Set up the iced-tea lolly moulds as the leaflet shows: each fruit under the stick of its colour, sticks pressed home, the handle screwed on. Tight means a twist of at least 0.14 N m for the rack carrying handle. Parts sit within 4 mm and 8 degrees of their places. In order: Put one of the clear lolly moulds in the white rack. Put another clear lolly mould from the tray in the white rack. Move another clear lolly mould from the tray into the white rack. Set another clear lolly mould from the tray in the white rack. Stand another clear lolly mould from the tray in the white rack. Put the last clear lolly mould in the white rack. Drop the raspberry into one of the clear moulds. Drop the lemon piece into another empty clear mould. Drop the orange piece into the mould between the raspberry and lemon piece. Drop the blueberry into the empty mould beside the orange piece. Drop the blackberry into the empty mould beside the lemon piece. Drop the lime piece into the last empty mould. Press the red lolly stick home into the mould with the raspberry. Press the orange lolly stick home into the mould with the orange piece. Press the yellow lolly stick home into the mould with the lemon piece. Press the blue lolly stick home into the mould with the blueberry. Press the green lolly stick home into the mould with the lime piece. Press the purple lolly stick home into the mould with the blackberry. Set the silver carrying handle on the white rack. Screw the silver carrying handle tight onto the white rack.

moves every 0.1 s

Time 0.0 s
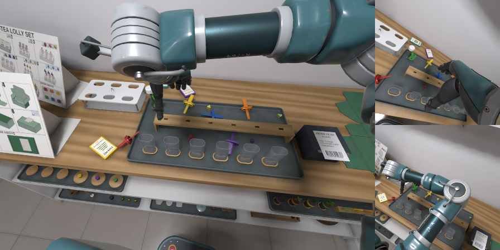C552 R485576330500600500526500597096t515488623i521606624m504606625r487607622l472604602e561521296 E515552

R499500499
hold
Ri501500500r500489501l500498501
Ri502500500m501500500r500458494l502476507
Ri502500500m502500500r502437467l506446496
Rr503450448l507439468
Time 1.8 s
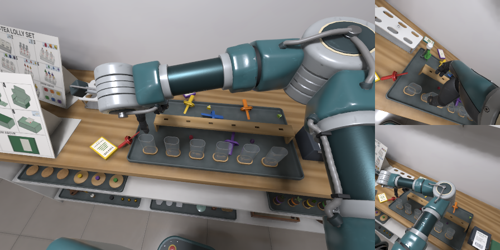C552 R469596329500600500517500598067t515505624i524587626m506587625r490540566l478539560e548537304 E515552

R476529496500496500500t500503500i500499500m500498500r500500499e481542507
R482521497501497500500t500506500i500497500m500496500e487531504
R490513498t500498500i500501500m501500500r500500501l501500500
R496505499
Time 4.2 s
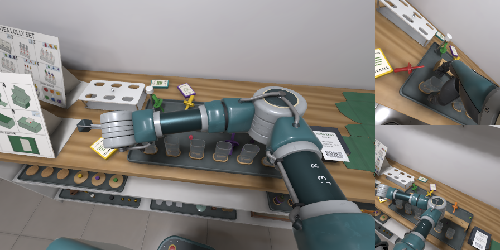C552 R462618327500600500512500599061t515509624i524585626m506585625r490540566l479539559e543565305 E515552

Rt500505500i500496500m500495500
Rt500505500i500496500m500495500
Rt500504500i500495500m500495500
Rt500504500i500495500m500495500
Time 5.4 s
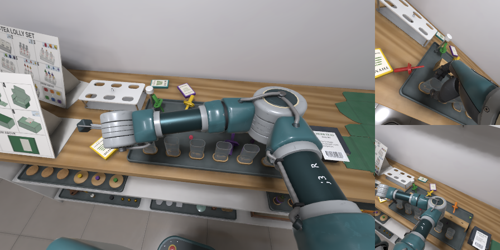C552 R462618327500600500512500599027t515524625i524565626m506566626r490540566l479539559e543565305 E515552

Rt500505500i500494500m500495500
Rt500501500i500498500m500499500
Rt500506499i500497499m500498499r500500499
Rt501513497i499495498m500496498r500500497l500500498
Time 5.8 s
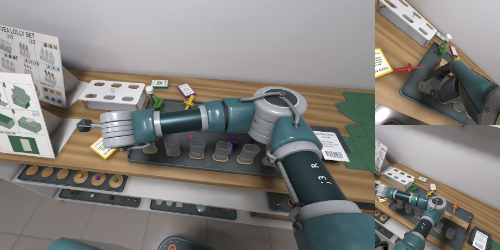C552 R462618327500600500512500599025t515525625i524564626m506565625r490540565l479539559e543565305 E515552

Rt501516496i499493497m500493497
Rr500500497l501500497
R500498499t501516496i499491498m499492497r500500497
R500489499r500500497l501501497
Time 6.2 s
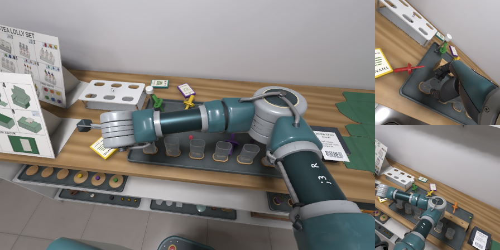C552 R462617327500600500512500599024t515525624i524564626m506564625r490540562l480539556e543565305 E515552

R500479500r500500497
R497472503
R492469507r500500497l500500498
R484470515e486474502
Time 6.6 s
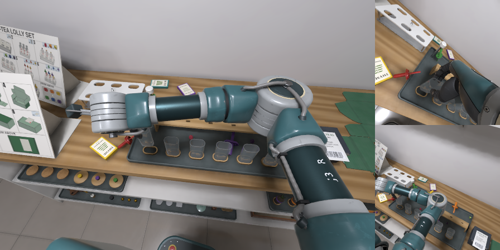C552 R460606329500600500512500599024t515525624i524564626m506564625r491540559l479540553e541559306 E515552

R477474522
R474476527t502516496r499501499l500501499
R473477528
R473477528
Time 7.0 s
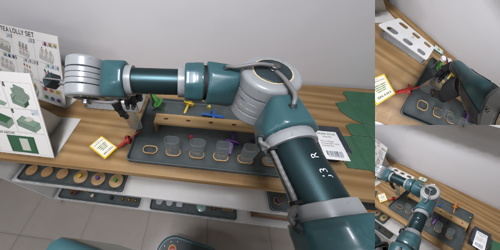C552 R450595341501600500512500599024t515525624i524564626m506564625r490540557l479541552e532550305 E515552

R474478526r500501499l500501499e471480495
R479482521e476477494
R486487514e483484495
R494493507r500502499
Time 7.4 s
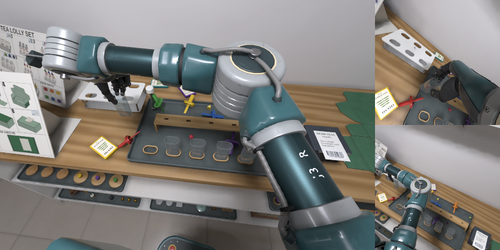C552 R442589349501600500512500599024t515525624i524564626m506564625r490541556l478542551e521542303 E515552

hold
hold
hold
hold
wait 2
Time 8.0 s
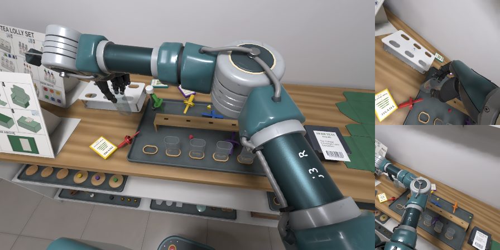C552 R442589349500600500512500599024t515525624i524564626m506564625r490543556l478542551e521542303 E515552

hold
R503499499 B500502501
R505499499 B500503501
R506500499 B500504502
R506500498500501500500 B499504502
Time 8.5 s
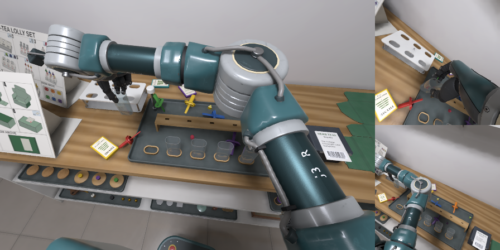C552 R444589349500600500512500599024t515525624i524564626m506564625r490543556l478542551e522542303 E515552

R508499498 B499505503
R508499498 B499505503
R509499499 B500506503
R511500500500501500500 B500507503
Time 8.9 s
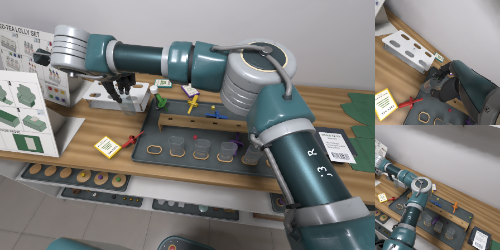C552 R447589349500600500513500599024t515525624i524564626m506564625r490543556l478542551e525542304 E515552

R513500499 B499509504
R513500498500501500500 B499509505
R514499498 B499510505
R515499499500501500500 B499510505
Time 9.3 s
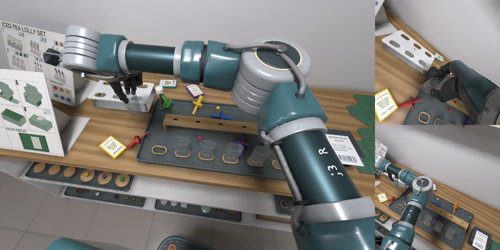C552 R452589349500600501514499599024t515525624i524564626m506564625r490543556l478542551e531541305 E515552

R517500500 B499511505
R517500499500502500500 B499511506
R518499498 B499512506
R518499498500501499500 B498513506
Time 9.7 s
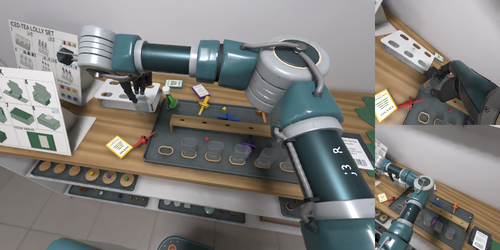C552 R459589349500600501516499599024t515525624i524564626m506564625r490543556l478542551e537541305 E515552

R519499498500501499500 B498513506
R520500498500502500500 B498514507
R522500498 B499514508
R522500498499501500500i498491497m500493498e521504499 B499515508
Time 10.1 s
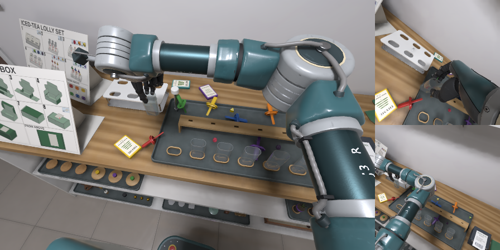C552 R468589349500600501518499598024t515525624i524564626m506564625r490543556l478542551e545541305 E515552

R522500498499502500500 B499515508
R523500498 B498516507
R523499497500502499500 B498517508
R524499496 B498517508
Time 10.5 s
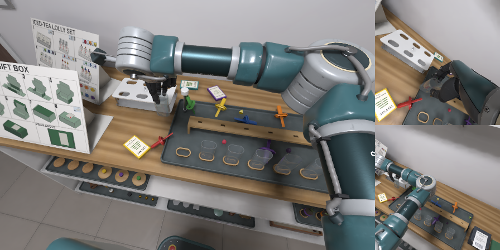C552 R477589348500600500521500598023t515525625i523564626m506564626r490543556l478542551e554542303 E515552

R523499497500502500500 B498517509
R525500498500502500500 B498517508
R525500497 B499517509
R525500496500501500500 B499517509
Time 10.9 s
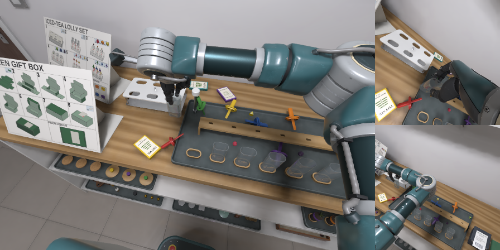C552 R488589347500600500523500597023t515525625i523564626m506564626r490543556l478542551e563541301 E515552

R525500496500502500500 B498518509
R525500496 B498518509
R525499496500502499500 B498518509
R525499496500502499500 B498518509
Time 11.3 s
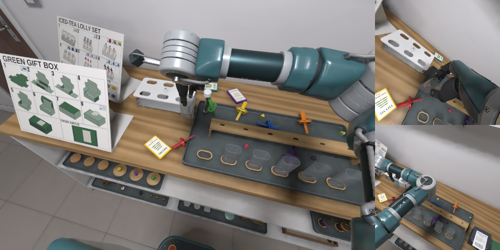C552 R499589346500600500525499597023t515525625i523564626m506564626r490543556l478542551e573541297 E515552

R526499496500502500500 B498519509
R525499495500502500500 B498518509
R524500495500502500500 B498518509
R524500495500502500500 B498518509
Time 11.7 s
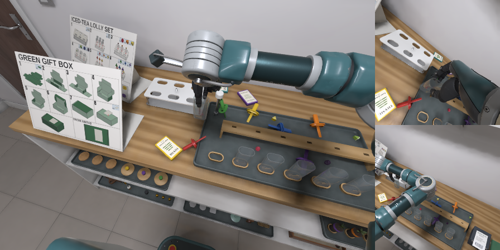C552 R510589344500600501528499596023t515525625i523564626m506564626r490543556l478542551e582542292 E515552

R525500495500502500500e521506487 B499518508
R524499495500502499500 B499518508
R524500495499502499500 B498517509
R523500495 B498517509
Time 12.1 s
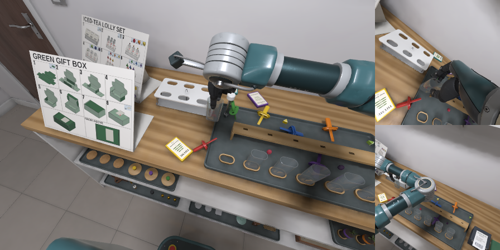C552 R521589342500600500531500595023t515525625i523564626m506564626r490543556l478542551e590543287 E515552

R523500495500502500500 B498517509
R523499495 B498517508
R522500495500502500500 B498516508
R521499494 B499516508
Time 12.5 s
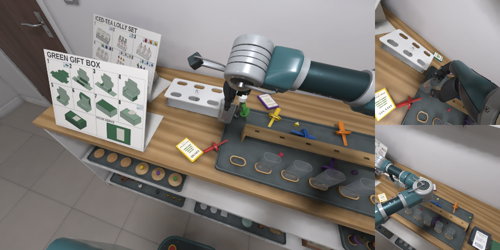C552 R531589340500600500533500594023t515525625i523564626m506564626r490543556l478542551e598544280 E515552

R521500494500501500500 B499516508
R520500495500502500500 B499515507
R519500495 B498514507
R519499494500501499500 B498514507
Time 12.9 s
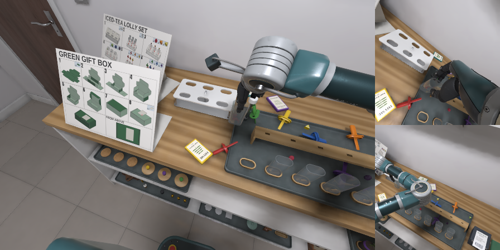C552 R540589338500600500535500594023t515525625i523564626m506564626r490543556l478542551e604545273 E515552

R518499494500501499500 B498514507
R516499495500502500500 B499513506
R515500496 B499512506
R516500495500501500500 B499511506
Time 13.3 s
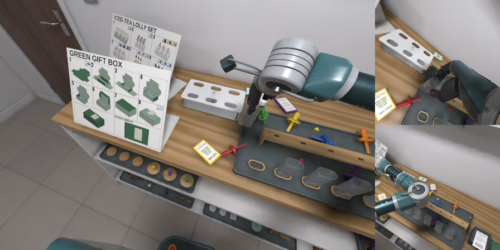C552 R547589337500600500537500593023t515525625i523564626m506564626r490543556l478542551e608545268 E515552

R515499495 B499511506
R513499495500501500500 B499511505
R511499496500501500500 B499510505
R511499496 B499509504
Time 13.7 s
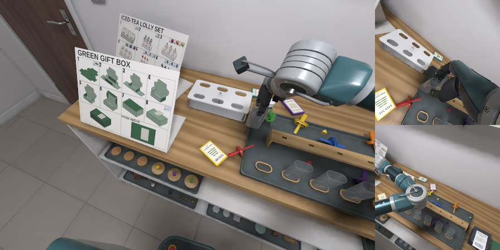C552 R553589335500600500538500592023t515525625i523564626m506564626r490543556l478542551e611546262 E515552

R510499496500501499500 B499508504
R510500496 B499507504
R507500497500501500500 B500506504
R507499497 B500506503
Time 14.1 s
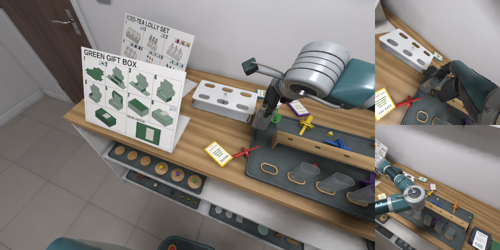C552 R558589334500600500539500592023t515525625i523564626m506564626r490543556l478542551e613547259 E515552

R506499498 B500505502
R504499498 B499504502
R503499498 B499503502
R502500498 B500503501
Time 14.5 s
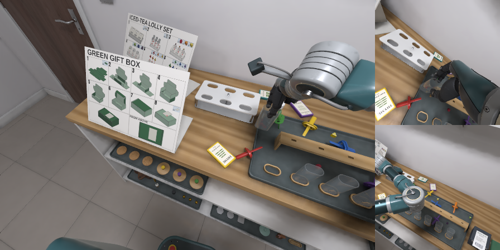C552 R560589333500600500539500592023t515525625i523564626m506564626r490543556l478542551e614547256 E515552

R501500498500501500500
hold
hold
hold
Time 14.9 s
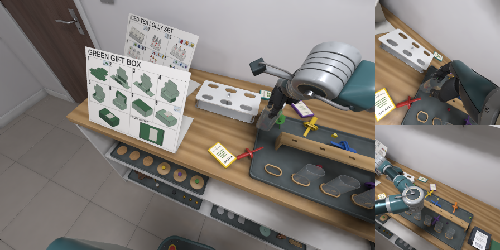C552 R561589333500600500540500592023t515525625i523564626m506564626r490543556l478542551e614547256 E515552

hold
hold
R492500509
R486500520
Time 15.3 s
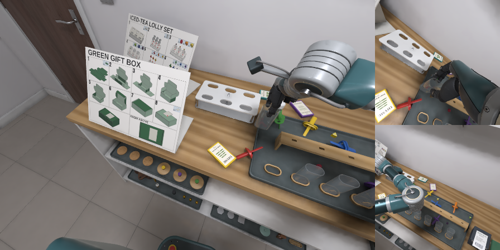C552 R559589336500600500540500592023t515525625i523564626m506564626r490543556l478542551e614547258 E515552

R479500532499499500500
R475500538
R473501540499499500500
R473502538
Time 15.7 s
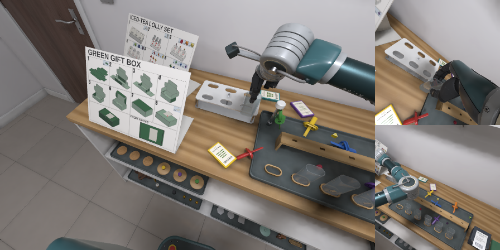C552 R550590351500600498539502592023t515525625i523564626m506564626r490543556l478542551e605546272 E515552

R473502538500500500500
R473502539500500500500t500516496i500492498
R475502540
R478502541500499500500
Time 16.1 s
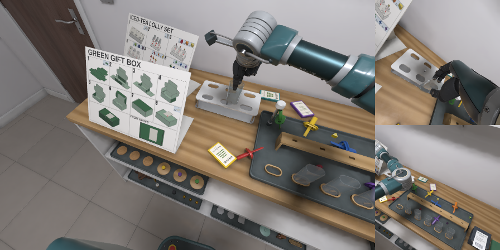C552 R540591368500600497539503592023t515525624i524563626m506564626r490543556l478542551e592546286 E515552

R483502542
R487503544501500500500
R488504543
R486504541
